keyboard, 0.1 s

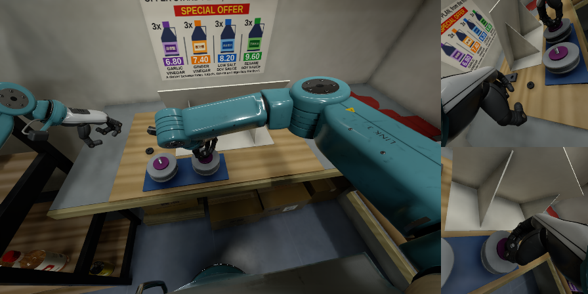R -53 420 339, -1 100 0, 58 1 82, 24, tips 15 27 124, 24 66 125, 7 66 125. L -370 384 365, 0 100 0, -65 0 -76, 18, tips 17 -23 107, 17 -70 108, 6 -43 74. Base. Camera 527, 0 75 66, 100 0 0

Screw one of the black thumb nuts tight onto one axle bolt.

R> e11 x15 thumb -2 -5 2 index 0 1 1 middle -1 2 2
